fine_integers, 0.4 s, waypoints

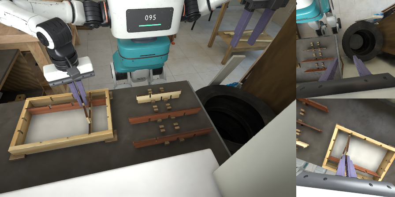R 400 -317 116, 0 1 -100, 19 -98 -1, 5. L 403 271 298, 1 -1 -100, -1 100 -1, 63. Base. Camera 823 -205 576, -63 21 -75, 26 96 5
39969,-31707,11639,-31188,-3050,-34,532,40326,27114,29843,-87,31360,-79,6289,0,0,0

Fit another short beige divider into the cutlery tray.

41504,-37501,9972,-31385,637,-30,32,40318,27122,29842,-87,31361,-62,6289,-8,0,-1
